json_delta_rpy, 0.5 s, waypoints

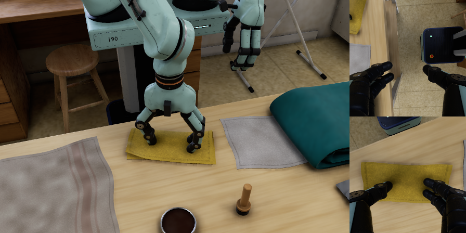R 692 -106 23, 1 1 -100, 38 92 1, 73, tips 0 -48 176, 15 47 177, -15 49 178. L 490 134 103, 0 -19 -98, -100 0 0, 71, tips 0 48 177, 15 -46 178, -15 -46 178. Camera 1260 -252 630, -72 19 -67, 27 96 0

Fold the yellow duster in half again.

{"right": {"position": {"x": -14.5, "y": -3.9, "z": -3.8}, "rotation": {"roll": -0.6, "pitch": 0.3, "yaw": -22.8}, "grip": 0.47, "thumb": {"thumb_x": 0.0, "thumb_y": -1.0, "thumb_z": 1.0}, "index": {"index_x": 0.0, "index_y": -0.1, "index_z": 1.0}, "middle": {"middle_x": 0.0, "middle_y": -4.1, "middle_z": 0.4}}, "left": {"position": {"x": 0.3, "y": -0.3, "z": 0.0}, "thumb": {"thumb_x": 0.0, "thumb_y": 0.3, "thumb_z": 0.0}, "index": {"index_x": 0.0, "index_y": -0.3, "index_z": 0.0}, "middle": {"middle_x": 0.0, "middle_y": -0.3, "middle_z": 0.0}}}
